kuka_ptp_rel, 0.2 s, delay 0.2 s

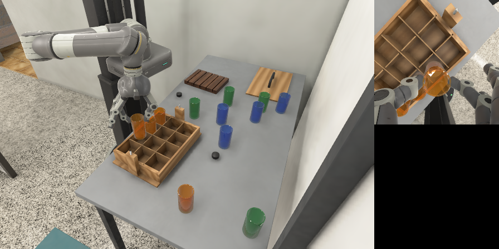R joints 106 84 105 133 -125 121 113, 366 -264 160, 6 -13 -99, -61 -79 7, 42, tips 0 -34 175, 30 94 177, 0 31 177, -30 95 177. Torso joints 780. Base. Camera 968 -676 741, -49 57 -66, 76 65 0

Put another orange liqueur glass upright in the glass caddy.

PTP_REL {A1 0.14, A2 1.32, A3 -3.02, A4 0.69, A5 -1.91, A6 -1.98, A7 1.34}
GRIP(27.3)
